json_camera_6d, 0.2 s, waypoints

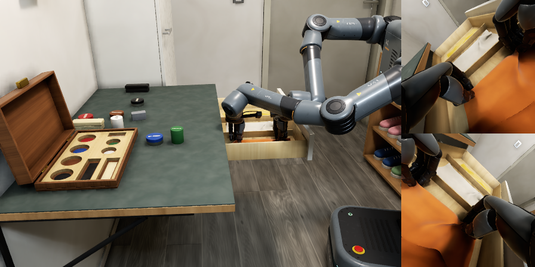R 318 16 1385, 4 90 44, -13 -43 89, 0, tips 20 40 123, 24 57 125, 6 55 123, -14 60 121. L 153 25 1385, 4 90 44, -11 44 -89, 0, tips 20 -40 123, 24 -56 124, 6 -55 123, -14 -59 121. Base. Camera 1296, -4 -91 -41
{"right": {"position": [0.318, 0.016, 1.385], "rotation": [-0.990, 0.093, -0.103, -0.133, -0.432, 0.892], "gripper": 0.000, "thumb": [0.020, 0.040, 0.123], "index": [0.024, 0.057, 0.125], "middle": [0.006, 0.055, 0.123], "ring": [-0.014, 0.060, 0.121]}, "left": {"position": [0.153, 0.025, 1.385], "rotation": [0.993, 0.012, -0.117, -0.111, 0.441, -0.891], "gripper": 0.000, "thumb": [0.020, -0.040, 0.123], "index": [0.024, -0.056, 0.124], "middle": [0.006, -0.055, 0.123], "ring": [-0.014, -0.059, 0.121]}, "base": [0.000, 0.000, 0.000]}

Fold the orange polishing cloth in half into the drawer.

{"right": {"position": [0.318, 0.017, 1.386], "rotation": [-0.990, 0.094, -0.102, -0.133, -0.432, 0.892], "gripper": 0.000, "thumb": [0.021, 0.044, 0.122], "index": [0.024, 0.053, 0.123], "middle": [0.006, 0.053, 0.123], "ring": [-0.014, 0.060, 0.121]}, "left": {"position": [0.153, 0.025, 1.385], "rotation": [0.993, 0.012, -0.117, -0.111, 0.441, -0.891], "gripper": 0.000, "thumb": [0.021, -0.044, 0.122], "index": [0.024, -0.053, 0.123], "middle": [0.006, -0.053, 0.123], "ring": [-0.014, -0.059, 0.121]}, "base": [-0.001, 0.000, 0.000]}
